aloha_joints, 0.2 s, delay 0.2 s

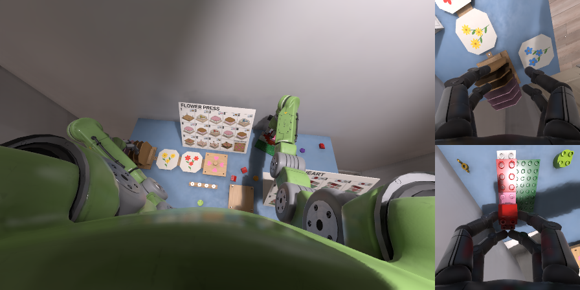R joints 8 16 24 54 143 114 -20, 566 -268 891, 0 0 -100, -90 43 0, 26, tips 18 -20 147, 18 22 146, -18 8 142, -18 -7 142. L joints 53 -28 64 75 58 -146 -21, 291 473 991, -1 0 -100, -89 45 0, 58, tips 19 37 146, 18 -37 147, -18 -37 147, -18 37 146. Torso joints 842. Base. Camera 93 7 1666, 41 4 -91, 11 -99 0
[0.921, -0.489, 1.123, 1.310, 1.014, -2.540, -0.371, 0.46, 0.019, 0.037, 0.146, 0.018, -0.037, 0.147, -0.018, -0.037, 0.147, -0.018, 0.037, 0.146, 0.147, 0.280, 0.414, 0.937, 2.488, 1.992, -0.358, 0.21, 0.018, -0.020, 0.147, 0.018, 0.022, 0.146, -0.018, 0.008, 0.142, -0.018, -0.007, 0.142, 0.842, 0.000, 0.000, 0.000]

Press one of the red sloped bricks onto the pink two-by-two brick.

[0.921, -0.489, 1.123, 1.310, 1.014, -2.540, -0.371, 0.46, 0.019, 0.037, 0.146, 0.018, -0.037, 0.147, -0.018, -0.037, 0.147, -0.018, 0.037, 0.146, 0.151, 0.277, 0.403, 0.937, 2.499, 1.971, -0.350, 0.08, 0.018, 0.009, 0.134, 0.018, -0.017, 0.127, -0.018, -0.014, 0.130, -0.018, 0.015, 0.130, 0.842, 0.000, 0.000, 0.000]
